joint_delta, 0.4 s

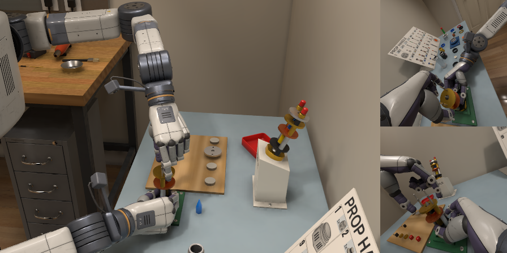R joints 22 51 -41 107 94 -16 28, 539 -107 864, 5 93 -36, 99 -1 12, 7, tips 22 31 124, 17 63 125, 6 43 72, -10 40 64, -21 39 58. L joints 95 17 -95 91 88 -49 11, 539 -100 943, 1 -2 -100, -42 91 -2, 41, tips 15 -9 125, 15 -85 125, 6 -43 74, -10 -41 66, -21 -39 60. Torso joints 626. Base. Camera 677 -840 1475, -9 86 -50, 99 11 1

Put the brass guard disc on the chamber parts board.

R500496493490496494498501t493499500i498500500m500500500r500500500l500500499 L488498496494492507496501t500500500i500500500m500500500r500500499l500500500 B500500500
